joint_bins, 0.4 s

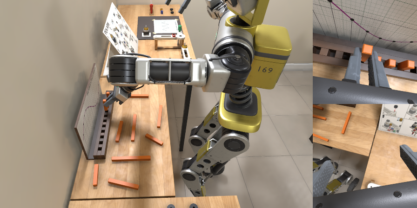R joints 40 64 11 129 -76 109 -173, 335 -279 377, 41 40 -82, 71 -70 1, 110. L joints 96 22 -131 105 -142 70 -54, 522 148 85, 68 23 -70, 32 -95 1, 13. Torso joints 441. Base. Camera 101 781 769, 21 -69 -69, -96 -29 0

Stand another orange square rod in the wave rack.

128 128 128 128 128 128 128 255 126 126 128 125 130 129 127 0 128 128 128 128
